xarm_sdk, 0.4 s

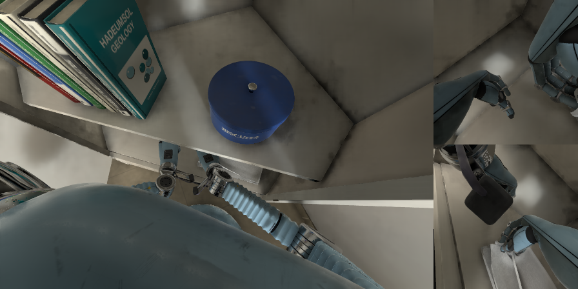R 423 155 272, 0 0 -100, 71 70 0, 0, tips 17 84 124, 25 99 126, 6 100 127, -11 96 123, -27 99 106. L 435 291 303, 29 16 -94, -84 -42 -33, 41, tips 16 -61 127, 25 -118 127, 7 -118 127, -11 -119 122, -28 -121 106. Camera 265 21 954, 34 13 -93, 37 -93 0
right.set_servo_cartesian([423.1, 154.5, 271.8, 179.9, -0.2, 134.6])
right.set_gripper_position(0)
right.move_thumb(16.6, 84.4, 123.6)
right.move_index(25.3, 98.6, 126.4)
right.move_middle(6.0, 100.3, 126.7)
right.move_ring(-11.1, 96.1, 122.7)
right.move_little(-27.4, 98.9, 105.8)
left.set_servo_cartesian([435.4, 291.2, 302.6, -160.8, 0.5, -63.1])
left.set_gripper_position(321)
left.move_thumb(16.4, -61.0, 127.2)
left.move_index(24.7, -118.2, 127.3)
left.move_middle(6.7, -118.3, 127.2)
left.move_ring(-11.3, -118.5, 122.4)
left.move_little(-27.8, -121.4, 105.9)

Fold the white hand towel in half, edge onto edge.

right.set_servo_cartesian([422.0, 160.5, 262.0, 179.9, -0.2, 134.7])
right.move_thumb(16.5, 80.2, 125.8)
right.move_index(23.9, 101.5, 126.6)
right.move_middle(6.0, 104.2, 126.7)
right.move_ring(-11.1, 105.1, 122.7)
right.move_little(-27.4, 107.9, 106.8)
left.set_servo_cartesian([435.5, 291.1, 302.5, -160.7, 0.5, -63.1])
left.set_gripper_position(320)
left.move_thumb(16.4, -59.7, 127.0)
left.move_index(24.7, -118.4, 127.4)
left.move_middle(6.7, -118.6, 127.2)
left.move_ring(-11.2, -118.7, 122.4)
left.move_little(-27.8, -121.6, 105.9)
